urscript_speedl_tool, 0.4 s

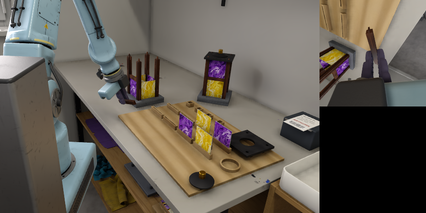R -111 389 907, 33 92 20, -48 34 -81, 9. Base. Camera 504, 1 42 91, 100 -3 0

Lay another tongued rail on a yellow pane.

speedl(in_tool([-0.041, -0.146, -0.091, -0.06, -0.19, -0.45]), a=5)
rq_move(255)
set_base([0.000, 0.000, 0.000])
